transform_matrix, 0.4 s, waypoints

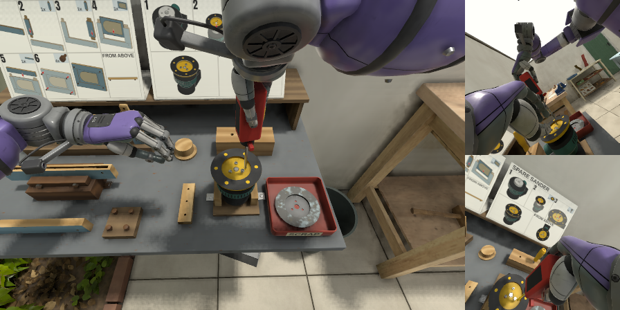R 433 -21 329, 3 4 -100, 98 -18 2, 33, tips -3 24 121, 22 68 125, 5 75 126, -13 67 122. L 407 140 236, 1 -64 -77, -1 77 -64, 11, tips 15 -34 124, 24 -59 125, 6 -59 125, -10 -41 66. Base. Head 0 50. Camera 139 0 563, 64 0 -77, 0 -100 0
right matrix: 0.176 0.984 0.026 0.433 0.984 -0.177 0.037 -0.021 0.041 0.020 -0.999 0.329; gripper: 0.033; thumb: -0.003 0.024 0.121; index: 0.022 0.068 0.125; middle: 0.005 0.075 0.126; ring: -0.013 0.067 0.122
left matrix: -1.000 -0.013 0.014 0.407 -0.019 0.765 -0.643 0.140 -0.002 -0.644 -0.765 0.236; gripper: 0.011; thumb: 0.015 -0.034 0.124; index: 0.024 -0.059 0.125; middle: 0.006 -0.059 0.125; ring: -0.010 -0.041 0.066
base: 0.000 0.000 0.000
head: 0.001 0.880

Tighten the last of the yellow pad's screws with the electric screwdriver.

right matrix: 0.176 0.984 0.026 0.437 0.984 -0.177 0.036 -0.017 0.040 0.019 -0.999 0.317; gripper: 0.018; thumb: 0.010 0.063 0.107; index: 0.020 0.046 0.117; middle: 0.004 0.058 0.120; ring: -0.013 0.064 0.122
left matrix: -1.000 -0.023 0.017 0.407 -0.028 0.769 -0.639 0.140 0.002 -0.639 -0.769 0.236
base: 0.000 0.000 0.001
